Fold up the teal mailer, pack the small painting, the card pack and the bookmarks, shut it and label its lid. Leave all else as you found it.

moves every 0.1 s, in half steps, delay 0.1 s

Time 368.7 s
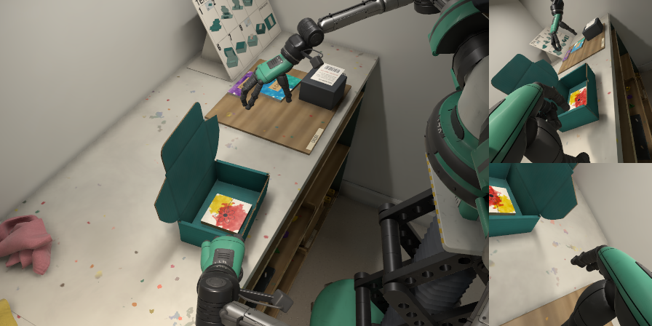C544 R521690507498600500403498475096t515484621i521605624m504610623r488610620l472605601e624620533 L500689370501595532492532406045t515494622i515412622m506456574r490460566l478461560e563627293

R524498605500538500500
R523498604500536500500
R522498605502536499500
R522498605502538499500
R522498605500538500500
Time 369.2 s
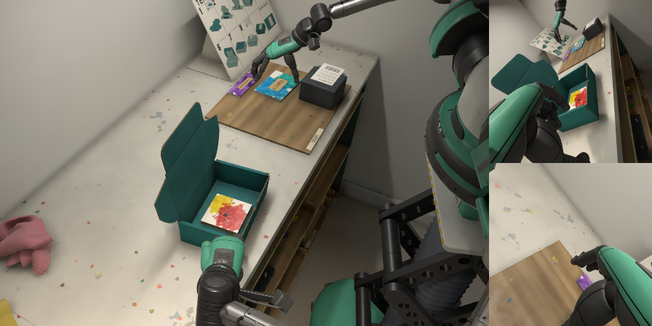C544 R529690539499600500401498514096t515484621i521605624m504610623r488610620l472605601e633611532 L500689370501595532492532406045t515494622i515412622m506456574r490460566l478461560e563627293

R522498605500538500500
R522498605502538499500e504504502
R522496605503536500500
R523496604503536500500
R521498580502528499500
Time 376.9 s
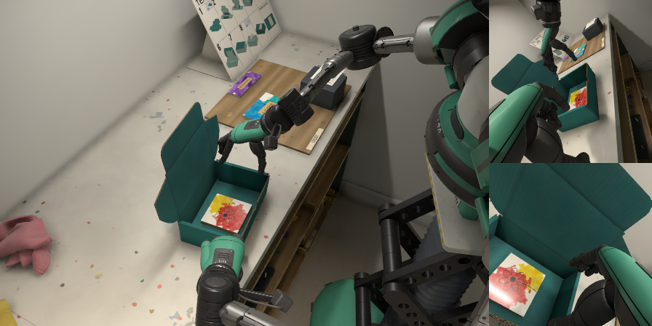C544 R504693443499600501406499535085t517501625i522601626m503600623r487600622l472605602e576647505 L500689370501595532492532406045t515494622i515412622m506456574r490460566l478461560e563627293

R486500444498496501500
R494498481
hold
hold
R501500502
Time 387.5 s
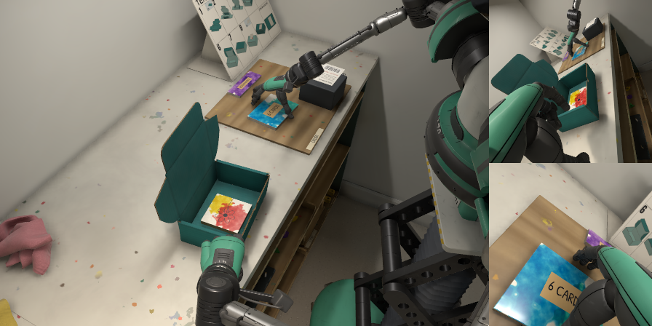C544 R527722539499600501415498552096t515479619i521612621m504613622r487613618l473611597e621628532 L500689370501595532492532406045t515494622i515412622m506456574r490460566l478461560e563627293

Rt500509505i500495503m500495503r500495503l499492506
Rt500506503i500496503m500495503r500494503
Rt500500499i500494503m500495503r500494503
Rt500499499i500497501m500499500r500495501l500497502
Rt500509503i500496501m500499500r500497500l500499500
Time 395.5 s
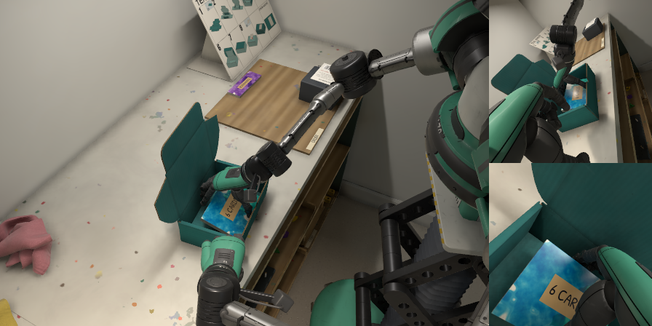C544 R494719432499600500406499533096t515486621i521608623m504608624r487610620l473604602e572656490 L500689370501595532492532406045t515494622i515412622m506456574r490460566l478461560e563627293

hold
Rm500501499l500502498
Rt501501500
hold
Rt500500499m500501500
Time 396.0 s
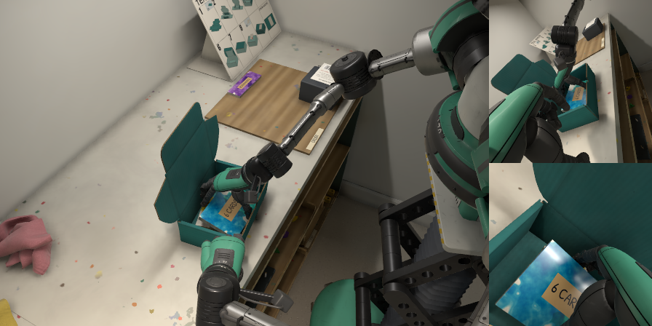C544 R494720432499600501406499533096t517487622i521609623m504609623r487610620l473603603e572657490 L500689370501595532492532406045t515494622i515412622m506456574r490460566l478461560e563627293

Rt499500500l499502499
R500496500
R500486500t499500501l499503498
R500472500l499503498
R500462500m500500501
R501452502t499500500m500499500l499504498
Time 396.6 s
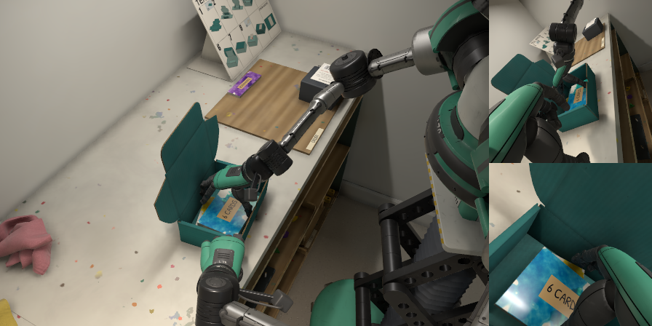C544 R494717432498600501406498533096t516486622i521609623m504609624r487610620l472604602e572656490 L500689370501595532492532406045t515494622i515412622m506456574r490460566l478461560e563627293

R503440500m500499500
R507430496l500502499e488474513
R522424492
R529434491
R519464494
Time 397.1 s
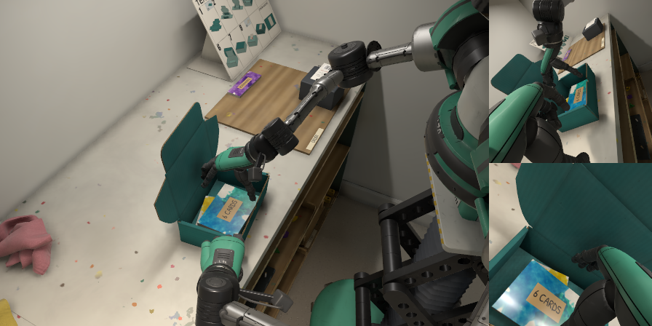C544 R498698431498600501406498533096t515485622i521609623m504609624r487610620l472607600e570650495 L500690370501595532492532406045t515494622i515412622m506456574r490460566l478461560e563627293

R506488498
hold
hold
hold
R497524503500504500500t500501501i500498501r500499501l500498502
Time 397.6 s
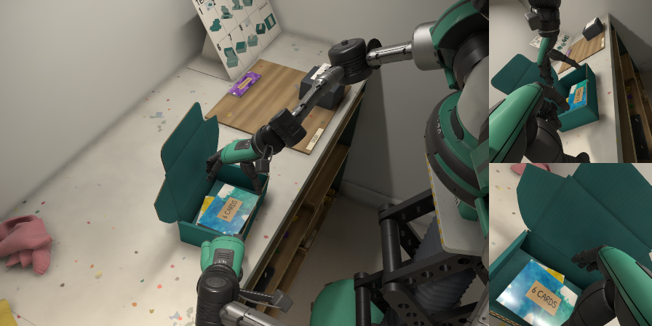C544 R499695431498600501406498533096t515485622i521609623m504609624r487610620l472607601e570650495 L500689370501595532492532406045t515494622i515412622m506456574r490460566l478461560e563627293

R494548505500508500500t500506502i500491502m500494501r500494502l500493504
R492558507500510500500t500512502i500486502m500489501r500488501l500490505
R492558509500510500500t500512502i500491501m500490501r500488501l500493504
R494550508500508500500t500506501i500491500m500490501r500488500l500497502e502512490
R497542505500506500500t500499500i500495500m500488500r500489500e501508492
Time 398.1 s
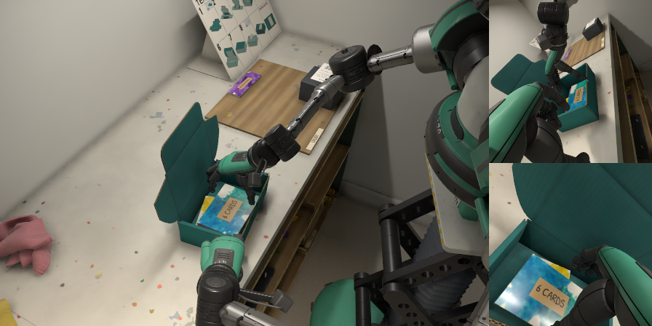C544 R497708433499600501408499540084t515498625i521595625m504598625r487597622l472597606e571655492 L500690370501595532492532406045t515494622i515412622m506456574r490460566l478461560e563627293

R498532501t500498500i500495500m500495500r500496500l501495502
R500528500t500501500i500496500m500495500r500497500l500496502
R500524500t500508500l500496501
R500522500t500501500i500499500m500499500l500496501
R494514500500496500500t500507501i500496500m500497500
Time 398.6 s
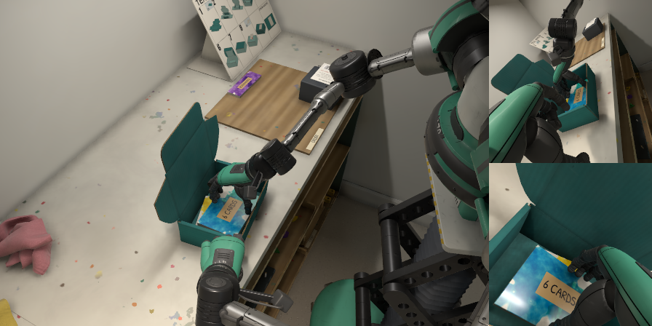C544 R497717433499600501409499542072t515501625i521587625m504588625r487589622l473591609e572657490 L500689370501595532492532406045t515494622i515412622m506456574r490460566l478461560e563627293

R490506501500490500500t500502500i500499500m500499500
R489506502500488500500t500502499i500501500
R487504503501488502500i500502500m500501500
R490490503501492502500t500505500
R497474503500496500500
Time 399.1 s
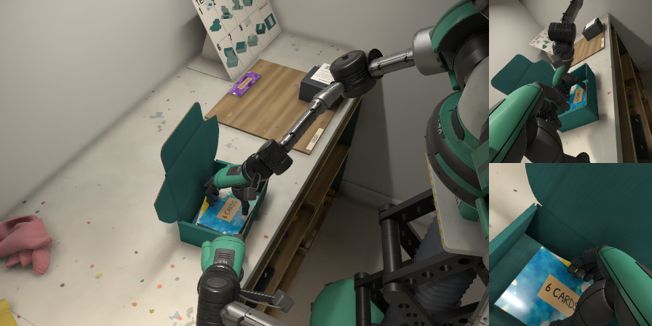C544 R494717433499600501406498534072t515499624i521587625m504586625r487588622l473586610e572656490 L500689370501595532492532406045t515494622i515412622m506456574r490460566l478461560e563627293

R503454500t500510501i500496500m500498500
R509438498t501516500i500492500m500496500e493478514
R516428494t500501500i501500500m500501500e492474515
R520428493i500504500l499504499e493478514
R513454497
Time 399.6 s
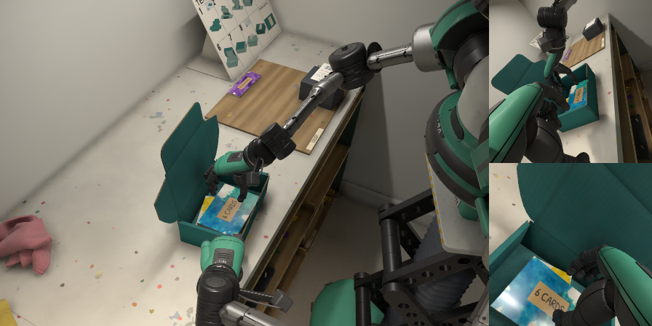C544 R496704432498600501405498533055t515513625i521582625m504585625r487588622l473586610e571652494 L500689370501595532492532406045t515494622i515412622m506456574r490460566l478461560e563627293

hold
R500498500
hold
R500506500500502500500
R498534501500508500500
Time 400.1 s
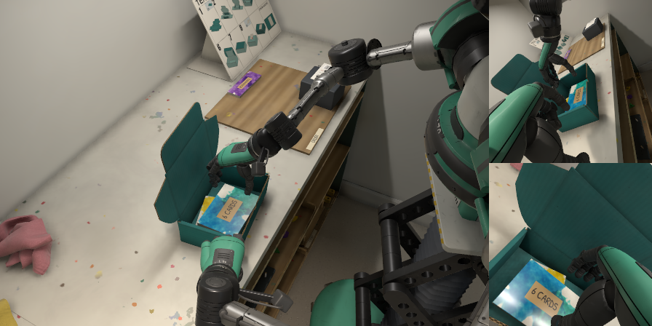C544 R497699432499600501406498533066t515507625i521587625m504587625r487588622l472590609e570650495 L500689370501595532492532406045t515494622i515412622m506456574r490460566l478461560e563627293

R497564503500514500500
R498570501500512500500
R498558501500508500500
R498542501e502510490
R500530500e500504494
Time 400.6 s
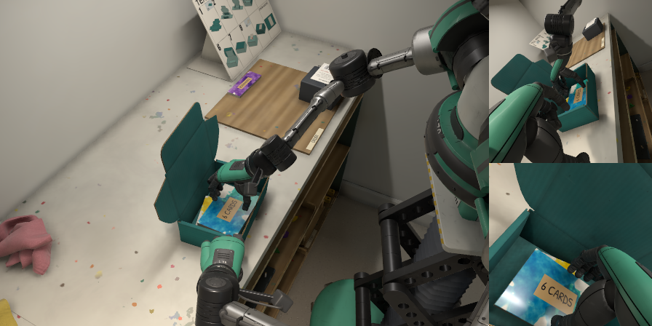C544 R497715432499600501409499541066t515506625i521587625m504587625r487588622l472590609e572656490 L500690370501595532492532406045t515494622i515412622m506456574r490460566l478461560e563627293

R500524500
R503522500
R503514500
R503514500500502500500
Rt501500500
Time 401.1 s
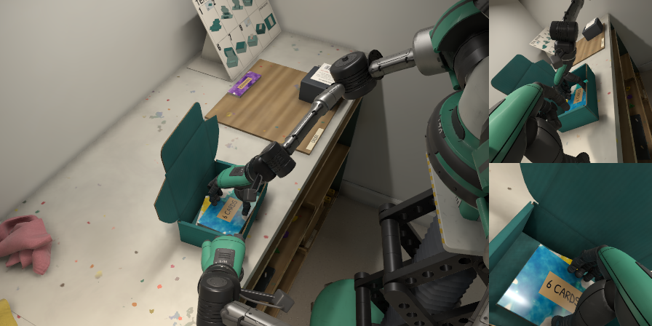C544 R496717432499600500409499542067t514506624i521587625m504588625r487588622l472590609e572657489 L501689370501595532492532406045t515494622i515412622m506456574r490460566l478461560e563627293

Rt502500500
R501514502
R497514503503496500500t503501500
R493512504501492502500m500500501
R490512506501490502500
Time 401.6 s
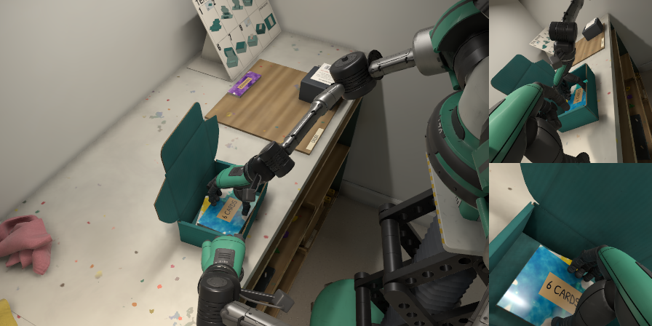C544 R496717432499600500408499539068t514504624i521587625m504586625r487588622l472590609e572656489 L501689370501595532492532406045t515494622i515412622m506456574r490460566l478461560e563627293

R487512506501490502500t503504501
R487512506501490502500
R488510508500490500500t502508501m501504501
R491510505t501510501
Rt500510501m501505501
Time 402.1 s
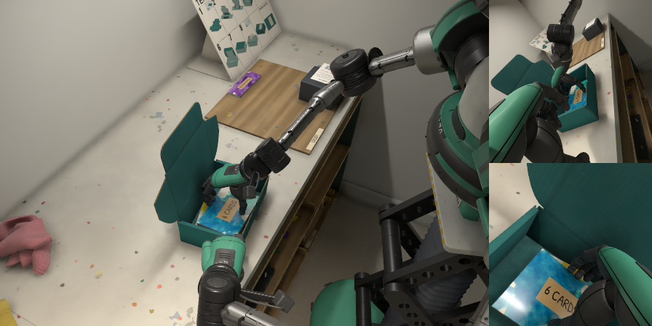C544 R493717433499600500405499532069t517502624i521587625m504584625r487588622l472590609e572655491 L501689370501595532492532406045t515494622i515412622m506456574r490460566l478461560e563627293

Rt499510500m500506501
Rt499510500
R498508504t499510500m500505501
R501492502501502502500t499510500
R503476495501504502500m500498499
R498466467501508502500t499501500
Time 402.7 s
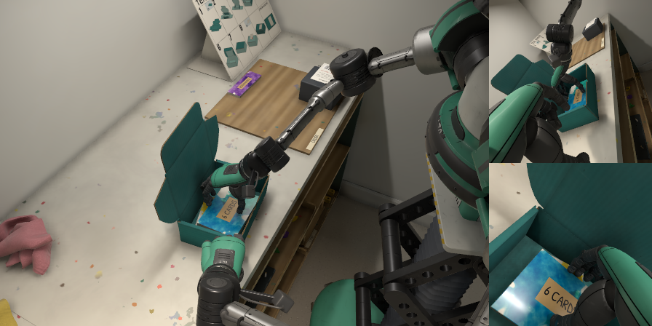C544 R493716433499600500405499533062t516512624i521587625m504590626r487588622l472590609e571655491 L500690370501595532492532406045t515494622i515412622m506456574r490460566l478461560e563627293

R493468443501510502500t500494500e471494451
R495480457501508502500t500493500m500499500
R498494483
hold
hold
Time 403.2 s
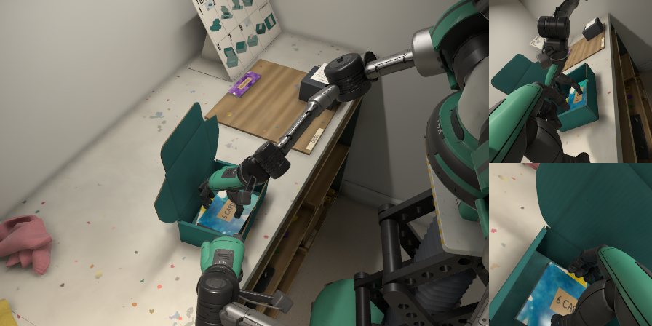C544 R492711424498600501408498538066t515507624i521587625m504588625r487588622l472590609e567654484 L500690369501595533492533406045t515494622i515412622m506456574r490460566l478461560e563627293

hold
hold
Rt500499500i500501500m500499500
Rt500495501i499506501m500489498r500493499l500498500
Rt500489500i497509500m500467481r500475490l503481502
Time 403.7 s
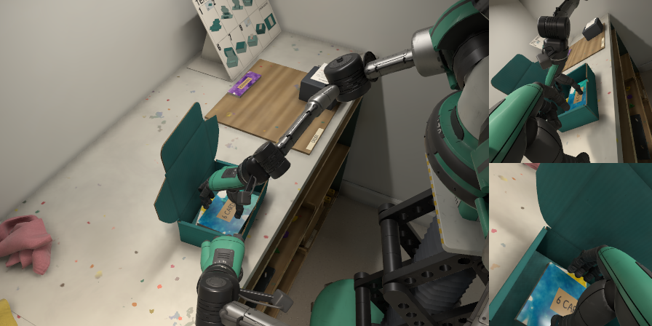C544 R492711425498600501407498538067t515506624i521588626m504587625r487588622l472590609e567654484 L500689370501595532492532406045t515494622i515412622m506456574r490460566l478461560e563627293

Rt500487500i495514499m501461463r502457469l506456488
Rt500487498i496509499m502472459r503462455l507452463
Ri497507498r502481458l503473452
Ri499503499r501496477l500495469
Rm500499494l500502488
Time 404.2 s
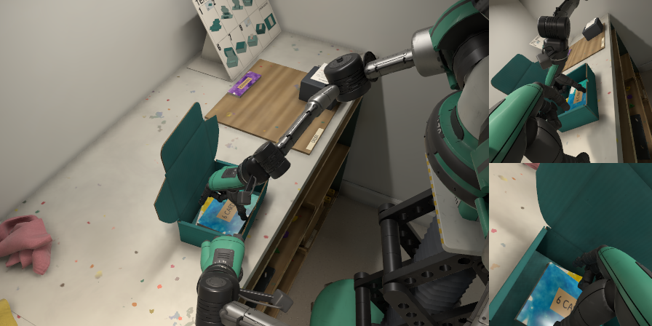C544 R492711425498600501407498538069t515489623i515603625m506544581r490540575l479536574e567654484 L500689370501595532492532406045t515494622i515412622m506456574r490460566l478461560e563627293

Rm500500495r500500498
Rl501500498
R495502488t500510501i500494501r500500499l500501497
R487506464500502497500t500515501i500489501
R480510446t500514501i500489501
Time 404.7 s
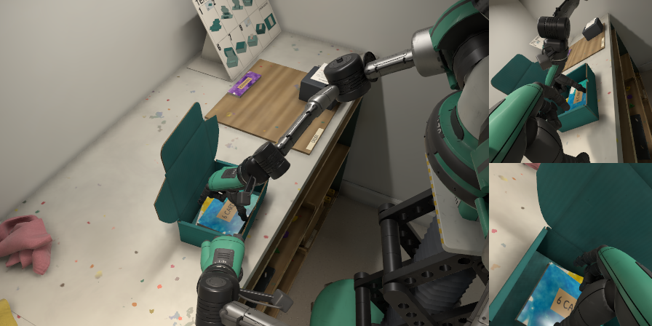C544 R491711423499600501408498538063t515494624i515601625m506543574r490540566l479539561e566655480 L500689370501595532492532406045t515494622i515412622m506456574r490460566l478461560e563627293

R479512442499502498500t500505500
R484516456t500502500
R493522480t500507500i500492501m500500499r500500499l500500499
R499528496t500501500i500498500m501500500r500500499l501500500
R500530500t500505500i500496500m500500499
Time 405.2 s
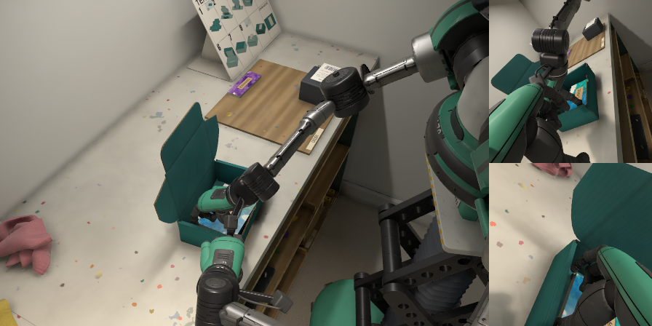C544 R487716412500600501408500539045t515507624i515589626m506543574r490540566l479539559e564656468 L500690370501595532492532406045t515494622i515412622m506456574r490460566l478461560e563627293

R501522502t500497500i500501500m500500501r500500501
R501510502t500498500i500501500
R500502500
hold
hold
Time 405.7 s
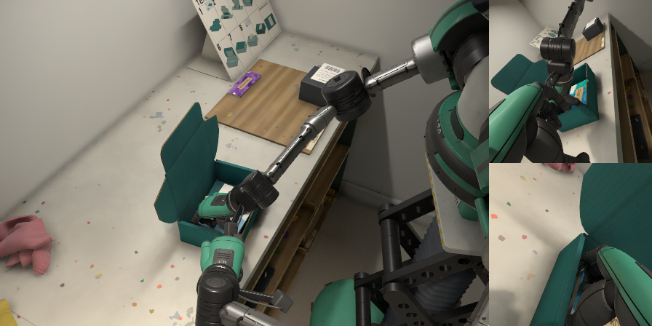C544 R487720412500600500408500539047t515505625i515589626m506543575r490540566l479539560e565657468 L500689370501595532492532406045t515494622i515412622m506456574r490460566l478461560e563627293

R501500504500492500500e496494514
R502500509500484500500
R502500511
R505500512
R506500510
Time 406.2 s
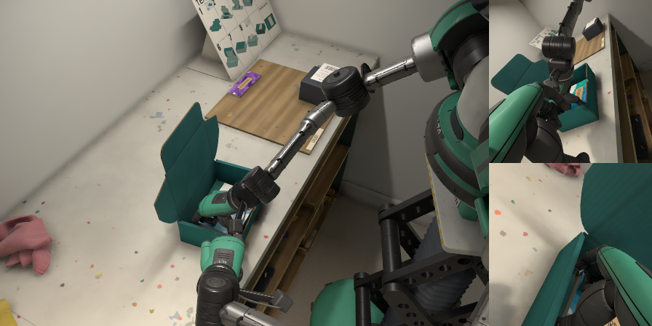C544 R488721414500600500405500533047t515505625i515590626m506543575r490540566l479539560e565656472 L500689370501595532492532406045t515494622i515412622m506456574r490460566l478461560e563627293

R506498510
R506500510
R507498508
R501490502
R496480495
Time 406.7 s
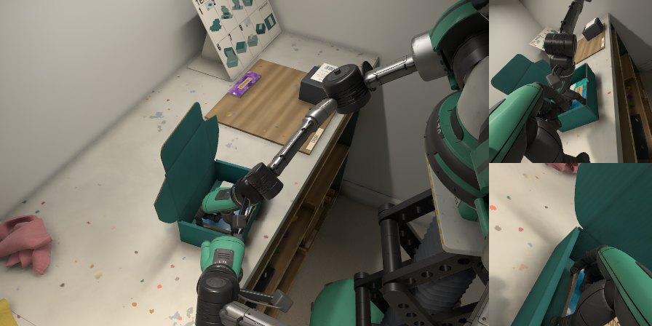C544 R489720416500600500406500533047t515505625i515590626m506543575r490540566l479539560e566656474 L500689370501595532492532406045t515494622i515412622m506456574r490460566l478461560e563627293

R500458500
R505438509
R509430516
R513432521e495474534
R516440531
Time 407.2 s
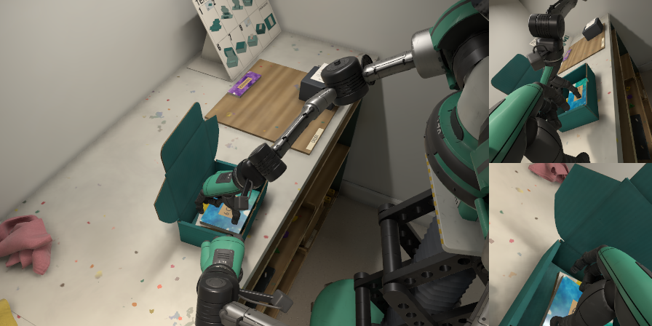C544 R491704419499600500406499533047t515505625i515590626m506543575r490540566l479539560e565652481 L500689370501595532492532406045t515494622i515412622m506456574r490460566l478461560e563627293

R521452543
R530466553
R531476555
R520488536
R508496512500498497500
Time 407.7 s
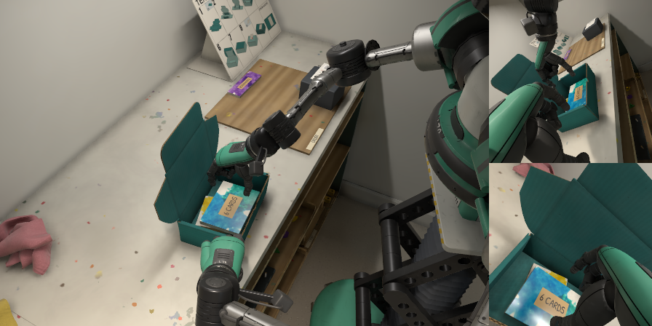C544 R497696431499600500405499533047t515505625i515590626m506543575r490540566l479539560e569649494 L500689370501595532492532406045t515494622i515412622m506456574r490460566l478461560e563627293

R500500500
hold
hold
hold
R513498546500502500500
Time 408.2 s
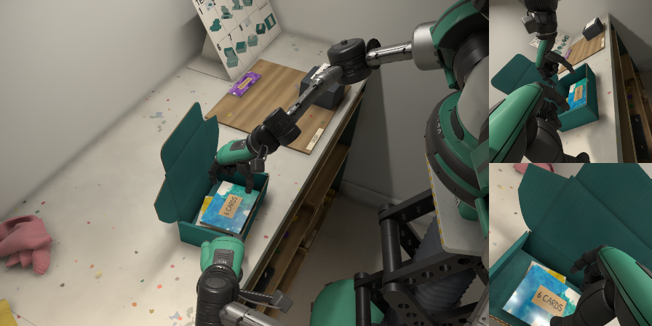C544 R497696431500600500405500532047t515505625i515590626m506543575r490540566l479539560e569649494 L500690370501595532492532406045t515494622i515412622m506456574r490460566l478461560e563627293

R526498591501504502500e545488574
R531498610500504503500e557480585
R530496609498504501500e563478580
R530496606500504500500e567474572
R530496603502504499500e569470565
